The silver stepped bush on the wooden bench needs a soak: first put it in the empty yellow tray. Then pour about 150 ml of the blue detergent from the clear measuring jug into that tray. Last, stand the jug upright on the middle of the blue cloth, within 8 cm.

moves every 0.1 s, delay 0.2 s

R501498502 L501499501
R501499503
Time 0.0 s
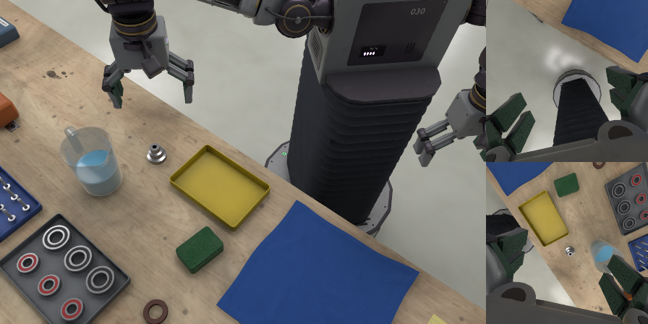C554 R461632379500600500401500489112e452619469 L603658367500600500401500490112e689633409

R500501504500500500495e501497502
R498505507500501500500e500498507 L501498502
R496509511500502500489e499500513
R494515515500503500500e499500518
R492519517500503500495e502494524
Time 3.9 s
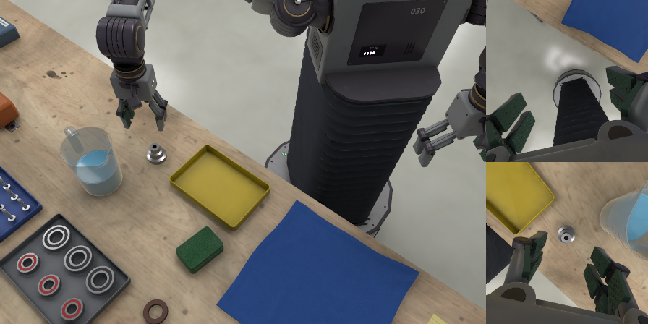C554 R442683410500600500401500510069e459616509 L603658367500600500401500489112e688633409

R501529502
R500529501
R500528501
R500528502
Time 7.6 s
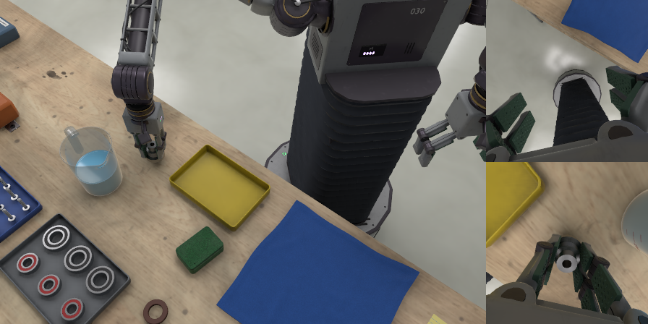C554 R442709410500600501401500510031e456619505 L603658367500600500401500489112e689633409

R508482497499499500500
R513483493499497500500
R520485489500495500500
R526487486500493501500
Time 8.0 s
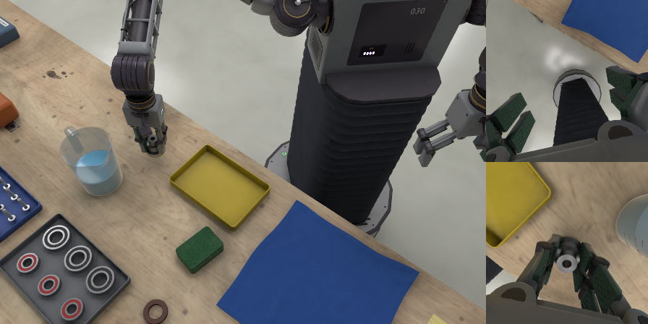C554 R445701409500600500400500509031e457618506 L603658367500600500401500489112e689633409

R529489485500492501500
R530491484499491500500
R529494485499492500500
R528497486499492500500
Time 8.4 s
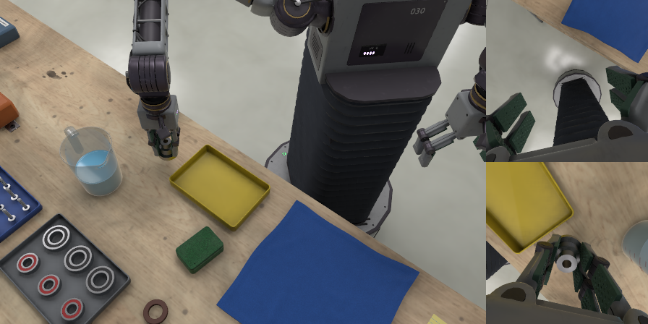C554 R455697402499600500400499499031e455619502 L603658367500600500401500489112e689633409

R527498485500493500500
R527498484500493499500
R527499484500493499500
R528500484500492500500
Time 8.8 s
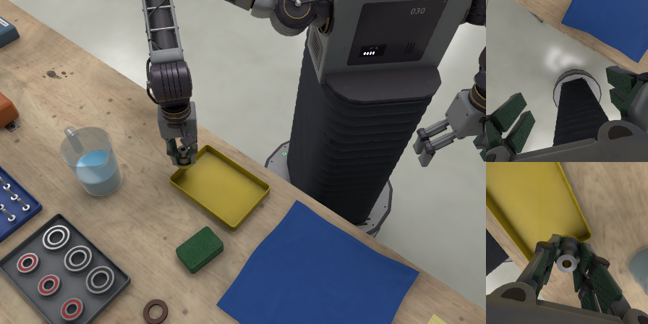C554 R465697396499600500401499489031e452622495 L603658367500600500401500489112e688633409

R528500485500492500500
R528500485499492500500
R527501486499493500500
R527502486499493500500
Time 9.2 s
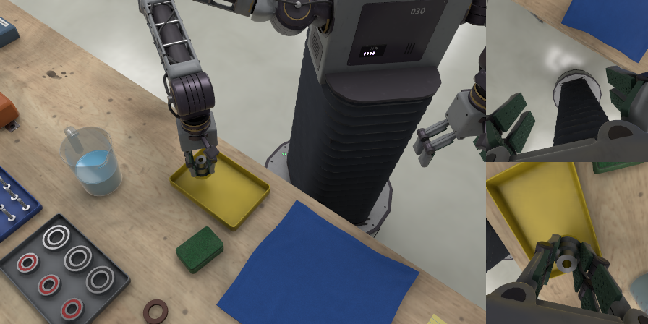C554 R477698388500600500403500477031e449628486 L603658367500600500401500489112e689633409

R525503487500493500500
R522503489500494500500
R518504490500495500500
R515506491499495500500
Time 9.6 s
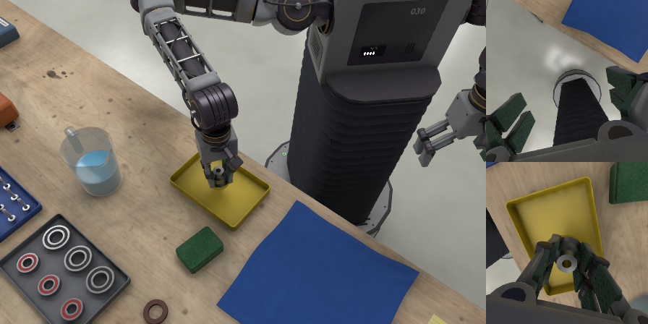C554 R488700382499600500406499467031e446635475 L603658367500600500401500489112e689633409

R512512493500495500500
R510517496500496500500
R506518499
R503515501
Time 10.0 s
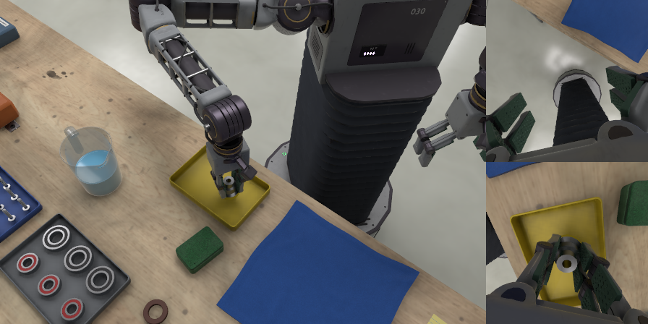C554 R493705378499600500408499460031e446642468 L603658367500600500401500489112e689633409

R501511502
R501507502
R501504501
R501502501
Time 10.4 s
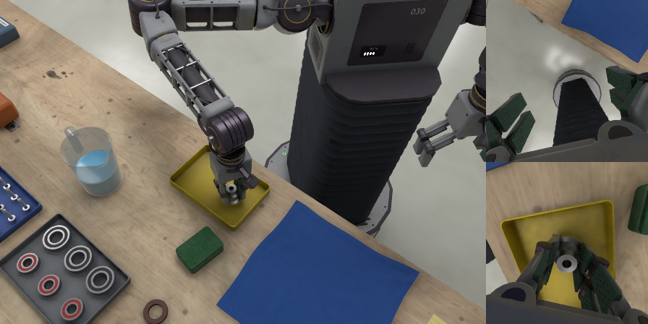C554 R494712378499600500409499460031e446644466 L603658367500600500401500489112e689633409

hold
hold
R501503502500500500514
R501504501500500500505
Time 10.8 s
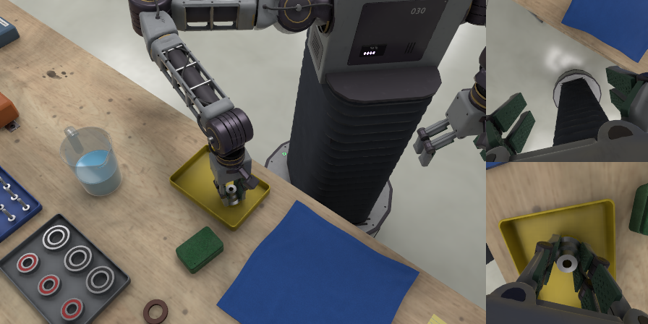C554 R494712378500600500409500460031e446645466 L603658367500600500401500489112e688633409

R501502501
hold
hold
hold
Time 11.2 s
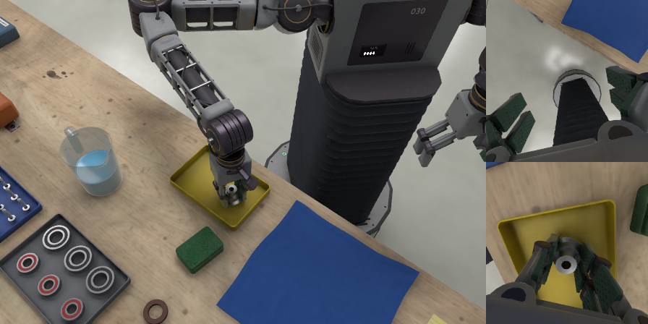C554 R494713378500600500409500460036e446645466 L603658367500600500401500489112e688633409

R501501502500500500512
hold
hold
hold
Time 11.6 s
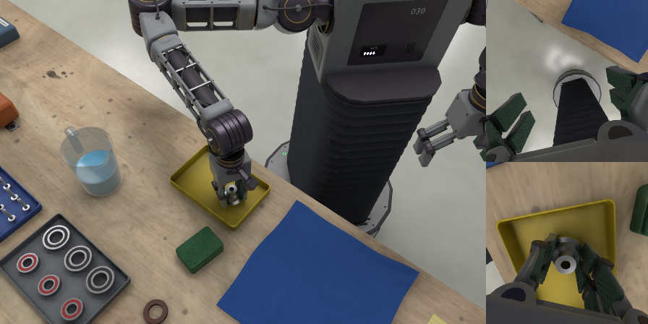C554 R494713378500600500409500460048e446645466 L603658367500600500401500489112e688633409

R501500502500500501508
hold
hold
hold
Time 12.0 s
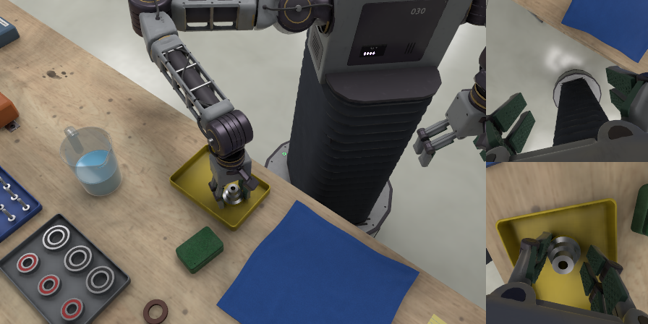C554 R494714378500600500409500459056e446645466 L603658367500600500401500489112e688633409

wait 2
R501497501
R501495501500500500504
R500491501
R500487501
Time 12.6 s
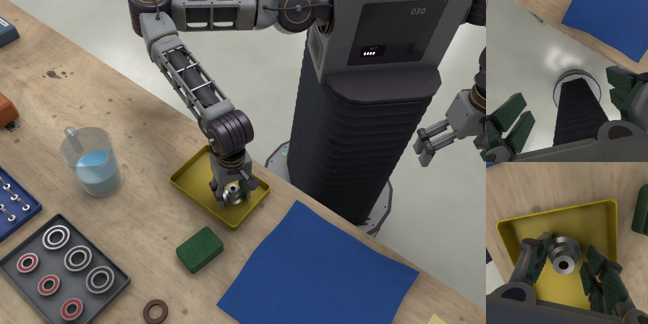C554 R494713378499600500409499459056e446645466 L603658367500600500401500489112e688633409

R500481501
R500477502
R499474503
R497473505500499500500
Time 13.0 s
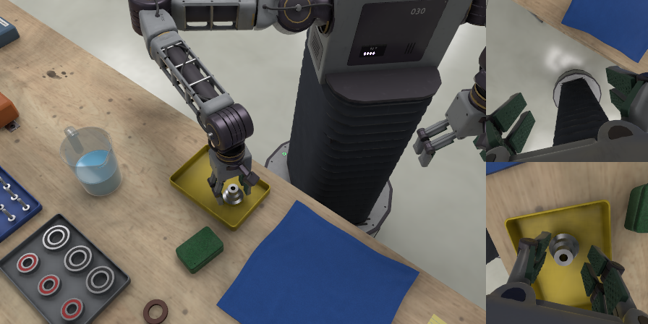C554 R494708378499600500409499460060e446644466 L603658367500600500401500489112e688633409

R490472508499497500503
R482473512499495499503
R474474519499493499503
R469475524499492499495
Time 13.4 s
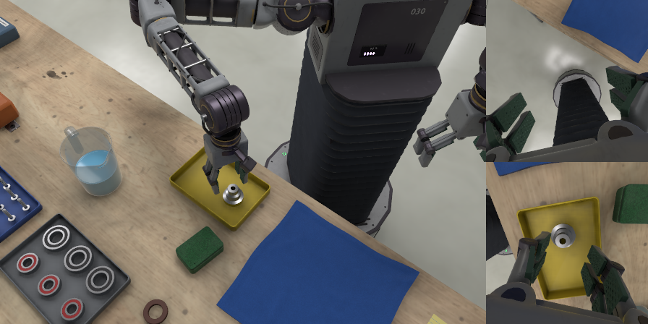C554 R491697380500600499410499457063e446640470 L603658367500600500401500489112e688633409

R467476525498492499500
R467479523498493498500e509484537
R467481523498494498500
R466482524498495498500
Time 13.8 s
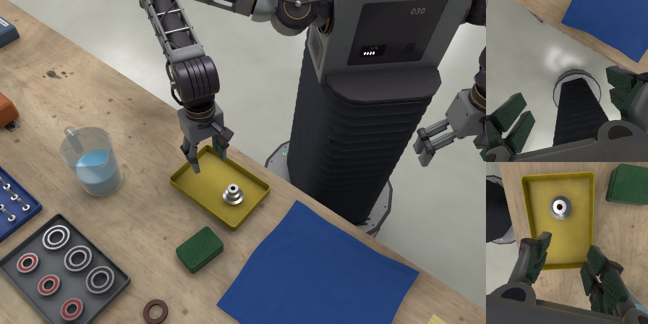C554 R478688389502600497415500447058e449628486 L603658367500600500401500489112e689633409

R466482525497495498500
R467483525496496497500
R466485525495496497500
R464487525495496496500
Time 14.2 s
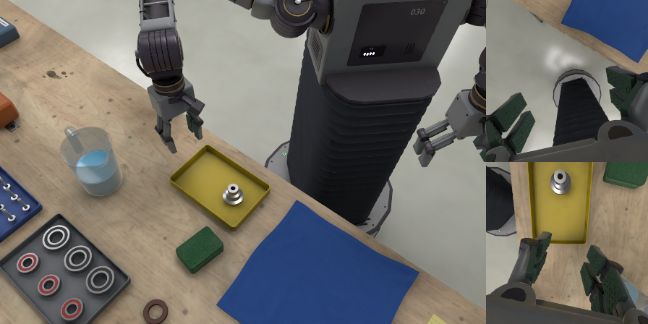C554 R464681399506600493419500441058e454623502 L603658367500600500401500489112e688633409

R463488523495496496500
R464489522495496496500
R464490521495497496500
R464491520494497496500
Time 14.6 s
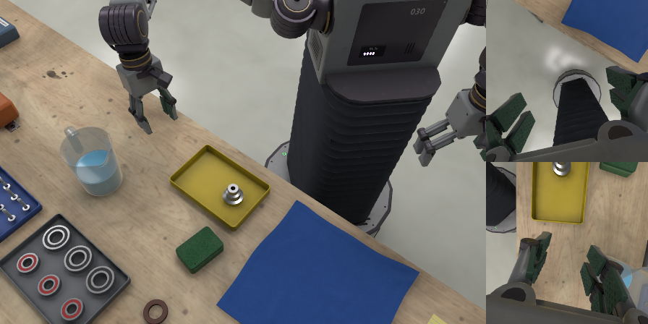C554 R450677407512598486423500437058e459624515 L603658367500600500401500489112e688633409

R463493517494498495500
R462495515494498495500
R460497513494498495500
R458499512494498494500
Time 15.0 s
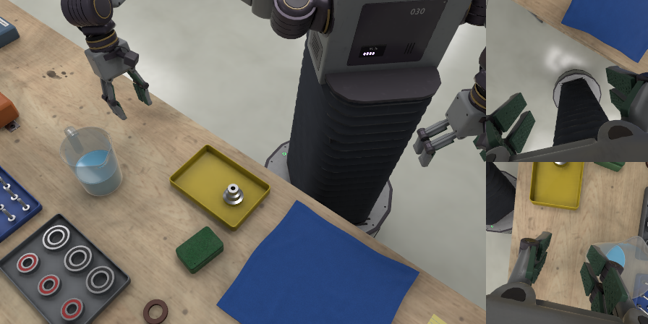C554 R433673416521595478426500433058e461629521 L603658367500600500401500489112e688633409

R457500511493498494500
R457500509492498494500
R457501508493498493500
R458502506493499493500
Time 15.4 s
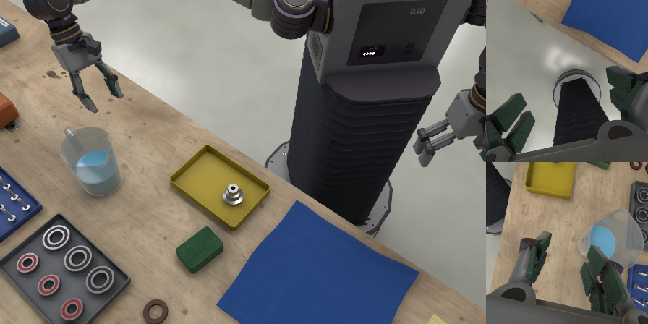C554 R415674420530590469428500431058e458634519 L603658367500600500401500489112e688633409

R462504502493499494500
R468505499493500494500
R473508496494500494500
R476511495494500495500
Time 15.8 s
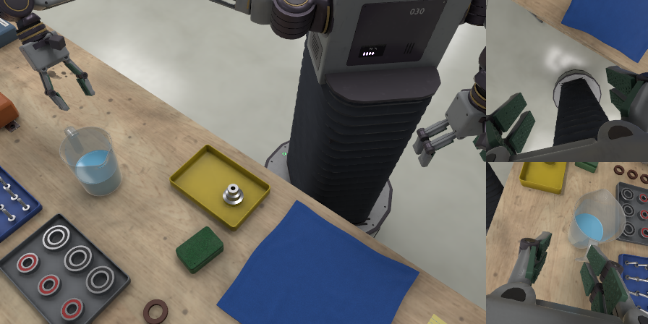C554 R397675422540583461430500429058e452640510 L603658367500600500401500489112e689633409

R480514493495500496500
R484514492496501497500
R488511493497501498500
R492508496498500498500
